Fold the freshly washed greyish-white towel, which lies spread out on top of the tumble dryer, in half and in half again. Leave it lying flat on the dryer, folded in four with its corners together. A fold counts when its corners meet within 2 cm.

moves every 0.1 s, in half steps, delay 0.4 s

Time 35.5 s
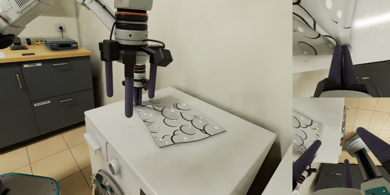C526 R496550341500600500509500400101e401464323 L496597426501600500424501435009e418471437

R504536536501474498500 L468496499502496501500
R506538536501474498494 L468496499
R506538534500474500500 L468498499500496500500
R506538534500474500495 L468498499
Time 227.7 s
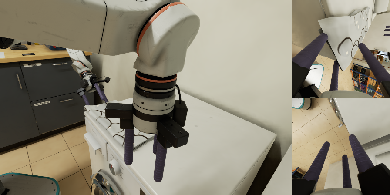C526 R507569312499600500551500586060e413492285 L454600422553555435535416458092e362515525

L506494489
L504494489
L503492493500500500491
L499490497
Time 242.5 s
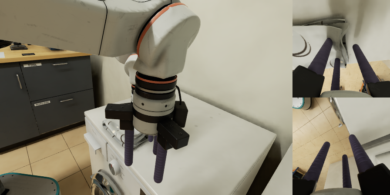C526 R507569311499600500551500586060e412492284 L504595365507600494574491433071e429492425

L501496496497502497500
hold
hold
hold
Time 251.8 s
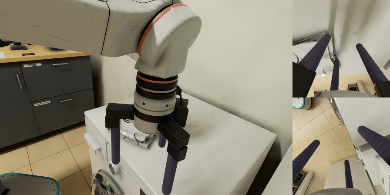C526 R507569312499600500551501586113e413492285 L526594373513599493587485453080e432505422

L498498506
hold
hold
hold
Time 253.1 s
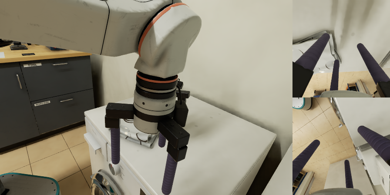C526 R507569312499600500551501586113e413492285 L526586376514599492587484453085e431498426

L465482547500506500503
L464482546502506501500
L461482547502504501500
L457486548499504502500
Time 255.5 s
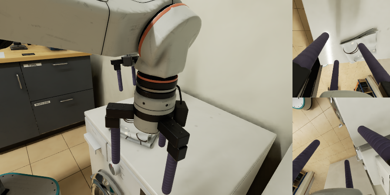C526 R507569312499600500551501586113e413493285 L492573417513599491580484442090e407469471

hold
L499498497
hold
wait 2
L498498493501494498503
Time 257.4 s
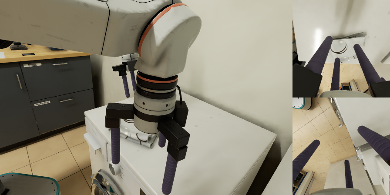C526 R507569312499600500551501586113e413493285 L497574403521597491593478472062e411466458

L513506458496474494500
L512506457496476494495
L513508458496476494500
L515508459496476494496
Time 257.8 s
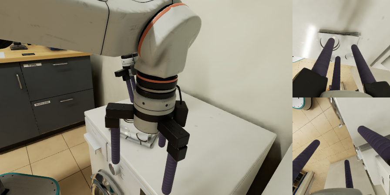C526 R507569312499600500551501586113e413493285 L500575395526596491596474491049e413466449

L513510458493476495500
L513512458493476495495
L513512460496478494500
L512512462498478495497e509518441
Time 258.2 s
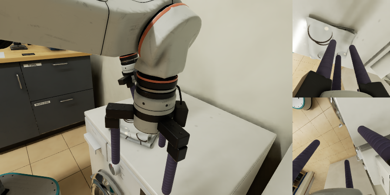C526 R507569312499600500551501586113e413493285 L504577385531595494595470510039e415467437

L511514464495480496500
L511514466495482496497
L511512470497482497500
L510510472497484497500
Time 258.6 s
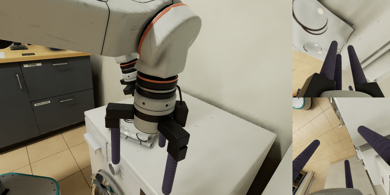C526 R507569312499600500551501586113e413493285 L507580376534594497590468528031e416469426

L507508475497488497500
L503508480497490497500
L502502490499494497500
L500498500501498498503
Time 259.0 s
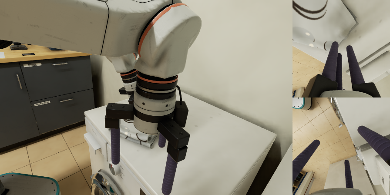C526 R507569312499600500551501586113e413493285 L510584368537593499584467542028e418474417

hold
L497498501
L497498501498500499495
hold
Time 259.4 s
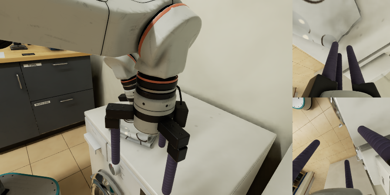C526 R507569311499600500551501586113e413493285 L512585364538592501581466548028e418475413

hold
hold
hold
hold
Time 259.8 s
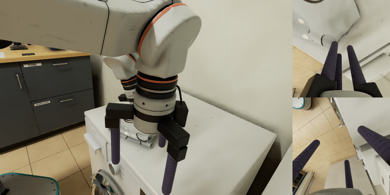C526 R507569311499600500551501586113e413493285 L512585364539592500581466548030e418475413

L499498504
L498498506
hold
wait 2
L499500502e505510491
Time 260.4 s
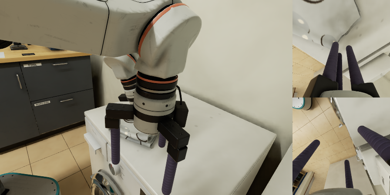C526 R507569311499600500551501586113e413493285 L512585365539592500581466548026e418475414

L499504502
L498508499
L497510501
L499510502499500502500
L497510501
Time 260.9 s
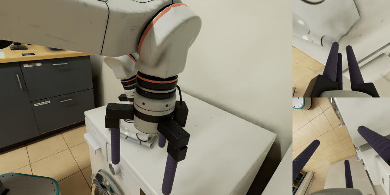C526 R507569312499600500551501586113e413493285 L512586365539592500581466548026e418475413

L497512501
L498512499498500499500
L498512499
L499512502
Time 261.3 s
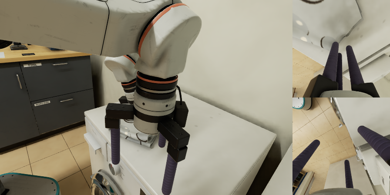C526 R507569311499600500551501586113e413493285 L512588365538593500581467548026e419477413

L499512502
L497512501
L497510501497500501500
L499508502
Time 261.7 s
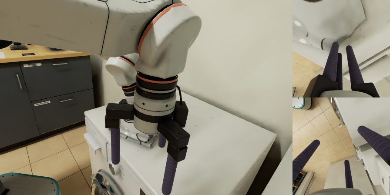C526 R507569311499600500551501586113e413493285 L512592364538593499581467549026e420479413

L499506502
L497506501
hold
hold
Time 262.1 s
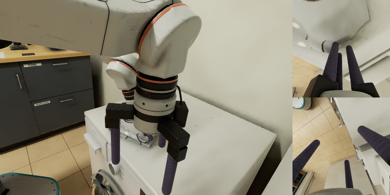C526 R507569311499600500551501586113e413493285 L512594364537593499581468549026e421480413

L499504504
L499506504497500501504
hold
L500502504497500501509
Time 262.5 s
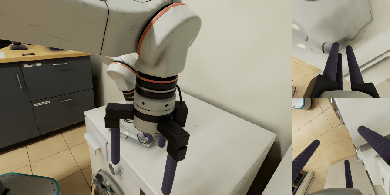C526 R507569312499600500551501586113e413493285 L512595364537593498581468549026e421481413

L502502505496500500500
L500504504495500502504
L502502505
L502504505497500501505
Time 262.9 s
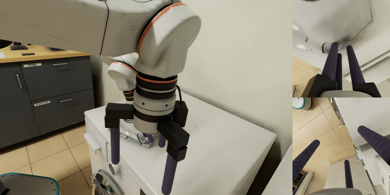C526 R507569312499600500551501586113e413493285 L513595365537593497581470549035e422481415

L502502505
L501502503499500502505
L503502503499500502500
L502504505497500501505
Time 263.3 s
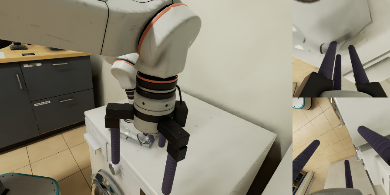C526 R507569312499600500551501586113e413493285 L514595365535593494582472550043e423482418

L502502505
L500502504498500499504
L502502505
L502504505500500500505
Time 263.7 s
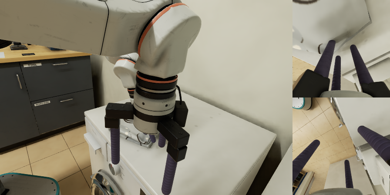C526 R507569312499600500551501586113e413493285 L515595366534594493582474551053e424483419

L502502505499500502500
L501502503497500501505
L502502505
L500502504500500500505
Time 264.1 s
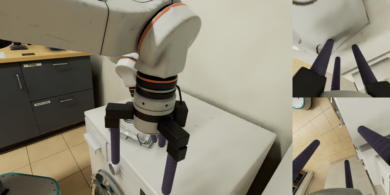C526 R507569312499600500551501586113e413493285 L516595366534594492582475551062e424484420

L502502505
L503502503
hold
hold
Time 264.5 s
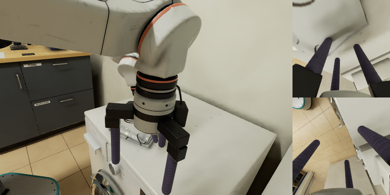C526 R507569312499600500551501586113e413493285 L517594367533594490582476551072e425484422

hold
L500502504498500499504
L502504505498500499509
L502504505498500499500
L500504504497500501505
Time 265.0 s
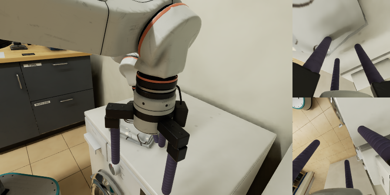C526 R507569312499600500551501586113e413493285 L517594367533594490583476551072e425485422

L500504504
L500504504499500502505
L502504505
L502504505500500500505
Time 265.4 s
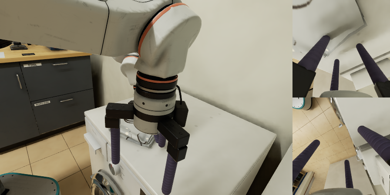C526 R507569312499600500551501586113e413493285 L518594368533594488583478552084e426486424

L502502505
L500504504501500498505
L502502505
L502504505500500500500
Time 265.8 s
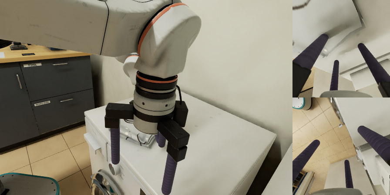C526 R507569312499600500551501586113e413493285 L519594368531594488583479552094e426487425

hold
hold
hold
L499502502498500499500
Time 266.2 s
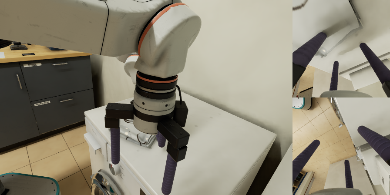C526 R507569312499600500551501586113e413493285 L520594369531594487583480552099e427487426

L499502504496500500500
L499500504495500502500
L499498504493500502500
L499496502492500504500e507514511
L497494501492500505500
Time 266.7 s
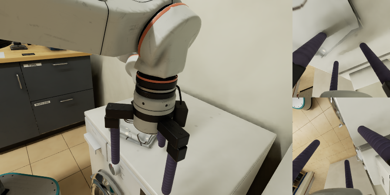C526 R507569312499600500551501586113e413493285 L520594369531594486583481552099e427488427

L497494501490500505500
L497492501490500505500
L497490501489502507500
L496490500489502507500
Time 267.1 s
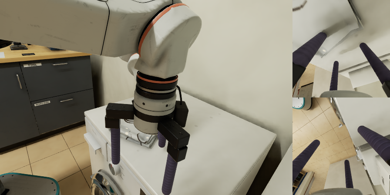C526 R507569312499600500551501586113e413492285 L520594369528594481583486553099e428489430

L496488500490500505500
L496484499492500504500
L498482499497500501500
L497478501503500499500
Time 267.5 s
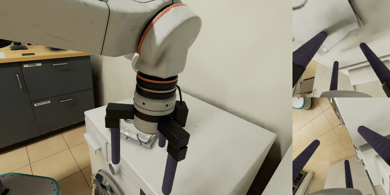C526 R507569312499600500551501586113e413492285 L520592369523594474584494554099e429491436

L497474501503500497500
L496476500503500497500
L496478500505500498500
L498480499
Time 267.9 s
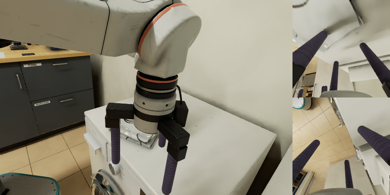C526 R507569312499600500551501586113e413492285 L520589369522593470584498554099e428490437

L498488499
L497494501501500498500
hold
L497498501
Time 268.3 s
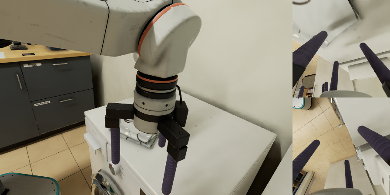C526 R507569312499600500551501586113e413492285 L520584369523593473584494554099e427487436

hold
hold
hold
L496498499
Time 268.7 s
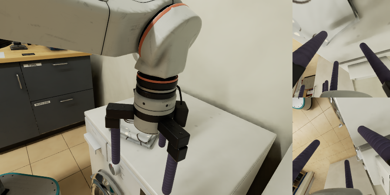C526 R507569312499600500551501586113e413492285 L520583369524593474584493554099e427486436

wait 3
L490484505500500500505
L482468508500500500512e490480503
L474456512
L469454514500500500510
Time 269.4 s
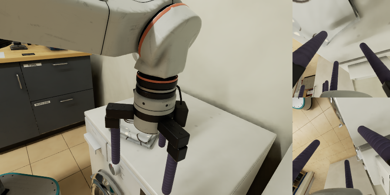C526 R507569312499600500551501586113e413492285 L520583369524593474584493554099e427486436

L466458517
L463464520
L456468522
L452468527
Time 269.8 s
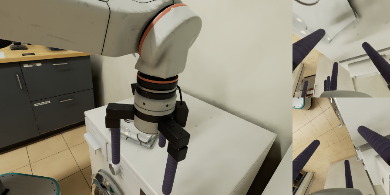C526 R507569312499600500551501586113e413492285 L516576370524593474584493554115e423478439

L447470527e469466527
L443472528
L439472531
L437474532
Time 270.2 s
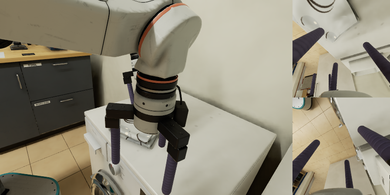C526 R507569312499600500551501586113e413492285 L507569375524593474584493554116e416469447

L434476533
L434478535e458472533
L431482536
L429486536
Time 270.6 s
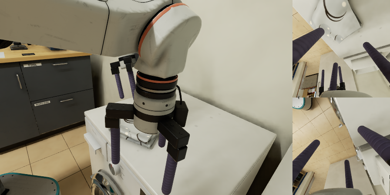C526 R507569312499600500551501586113e413493285 L495563381525593474584493554116e406461455

L432488534e456480533
L434490533
L438492530
L443494528
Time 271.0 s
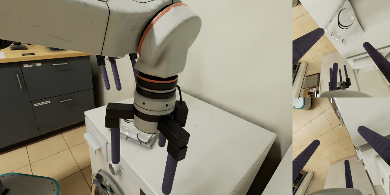C526 R507569312499600500551501586113e413493285 L480559389525593473584493554116e394454464

L450496526e467492520
L458498521
L477500511
L492500504
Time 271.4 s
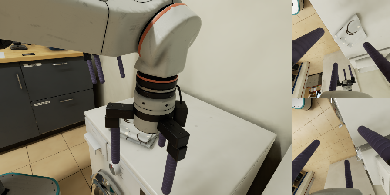C526 R507569312499600500551501586113e413493285 L466557396525593473584493554116e383450471

hold
L498498499
hold
hold
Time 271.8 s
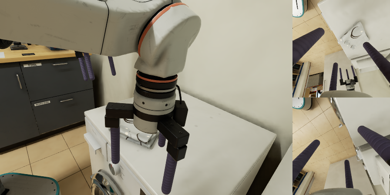C526 R507569312499600500551501586113e413493285 L459557400525593473584493554116e379449474

hold
L498496499
hold
hold
